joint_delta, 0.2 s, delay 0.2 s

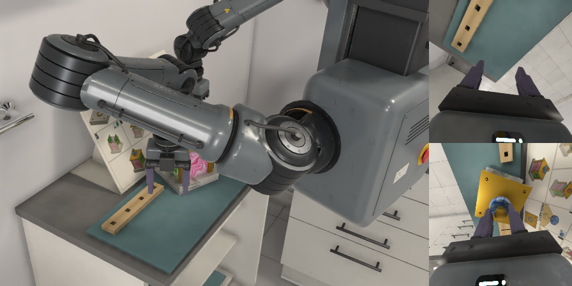R joints 128 -3 -132 90 -46 37 -105, 499 10 200, 1 0 -100, 95 32 1, 35. L joints 120 44 -123 134 -67 8 -49, 353 205 150, 0 0 -100, -71 -71 0, 70. Torso joints 587. Camera -307 769 824, 58 -62 -53, -71 -70 6

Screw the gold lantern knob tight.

R502499497500505506480487
